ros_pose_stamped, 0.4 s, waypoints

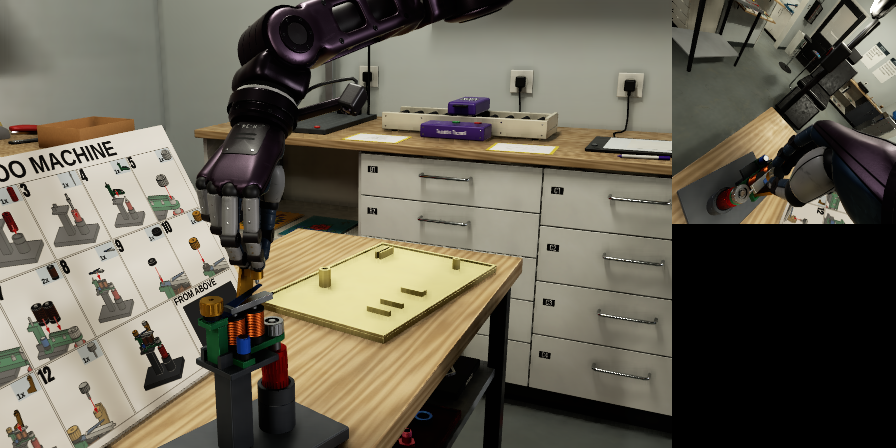R 597 34 195, 0 -2 -100, 36 93 -2, 9, tips 13 28 104, 19 50 105, 5 49 104, -8 34 52, -17 33 47. Base. Camera 551 677 402, -4 -96 -27, -100 4 0
pose: {position: {x: 0.5965, y: 0.0343, z: 0.1952}, orientation: {x: 0.182, y: 0.983, z: -0.009, w: 0.000}}
gripper: {position: 0.0091}
thumb: {thumb_x: 0.0130, thumb_y: 0.0278, thumb_z: 0.1036}
index: {index_x: 0.0194, index_y: 0.0496, index_z: 0.1048}
middle: {middle_x: 0.0053, middle_y: 0.0494, middle_z: 0.1041}
ring: {ring_x: -0.0080, ring_y: 0.0336, ring_z: 0.0522}
little: {little_x: -0.0175, little_y: 0.0331, little_z: 0.0471}
base: {forward: 0.0000, left: 0.0000, turn_left: 0.000}

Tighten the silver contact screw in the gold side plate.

pose: {position: {x: 0.5947, y: 0.0347, z: 0.1956}, orientation: {x: 0.457, y: 0.889, z: -0.003, w: -0.002}}
gripper: {position: 0.0000}
thumb: {thumb_x: 0.0138, thumb_y: 0.0371, thumb_z: 0.1006}
index: {index_x: 0.0184, index_y: 0.0448, index_z: 0.1031}
middle: {middle_x: 0.0051, middle_y: 0.0465, middle_z: 0.1031}
ring: {ring_x: -0.0080, ring_y: 0.0336, ring_z: 0.0492}
little: {little_x: -0.0174, little_y: 0.0331, little_z: 0.0451}
base: {forward: 0.0002, left: -0.0001, turn_left: 0.000}
